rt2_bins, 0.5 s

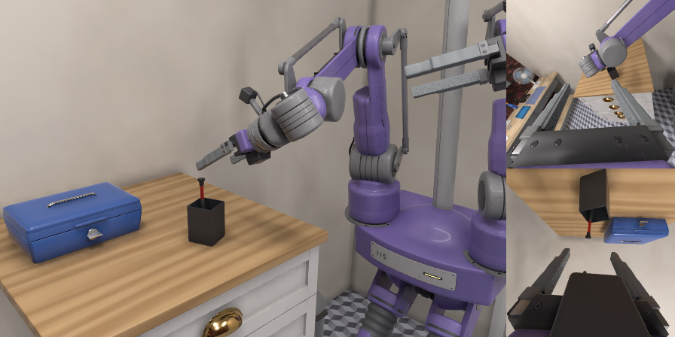R 458 -229 185, 4 -85 -53, 100 0 6, 80. L 360 135 375, 43 -84 -31, -86 -28 -43, 80. Camera 1019 468 458, -65 -69 -31, -73 69 0

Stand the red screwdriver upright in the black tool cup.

0 127 140 148 128 128 128 0 128 128 128 128 128 128 0
